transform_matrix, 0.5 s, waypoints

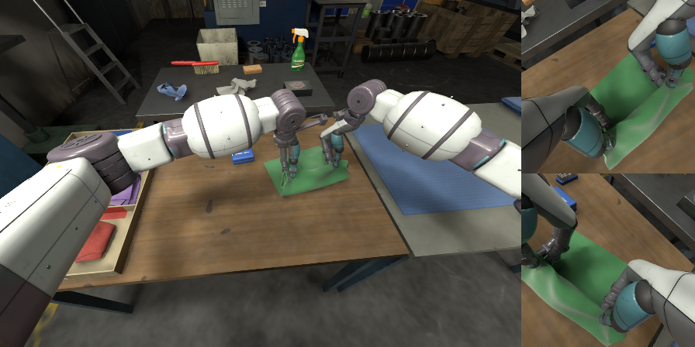R 684 -329 862, -49 -8 -87, 81 31 -49, 0, tips 22 42 154, 29 63 155, 6 63 153. L 641 -161 869, -49 -8 -87, -87 3 49, 0, tips 24 -49 152, 30 -72 155, 6 -69 153. Base. Head -6 50. Camera 205 -8 1406, 63 -6 -77, -10 -100 0
right matrix: -0.312 0.813 -0.492 0.684 0.946 0.312 -0.083 -0.329 0.086 -0.491 -0.867 0.862; gripper: 0.000; thumb: 0.022 0.042 0.154; index: 0.029 0.063 0.155; middle: 0.006 0.063 0.153
left matrix: 0.015 -0.872 -0.490 0.641 -0.996 0.028 -0.081 -0.161 0.085 0.489 -0.868 0.869; gripper: 0.000; thumb: 0.024 -0.049 0.152; index: 0.030 -0.072 0.155; middle: 0.006 -0.069 0.153
base: 0.000 0.000 0.000
head: -0.099 0.881

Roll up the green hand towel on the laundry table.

right matrix: -0.293 0.711 -0.639 0.699 0.949 0.297 -0.105 -0.327 0.115 -0.638 -0.762 0.842; thumb: 0.025 0.076 0.141; index: 0.029 0.043 0.146; middle: 0.007 0.055 0.150
left matrix: 0.034 -0.775 -0.631 0.658 -0.993 0.044 -0.107 -0.159 0.110 0.631 -0.768 0.847; thumb: 0.024 -0.072 0.142; index: 0.029 -0.054 0.147; middle: 0.006 -0.062 0.150
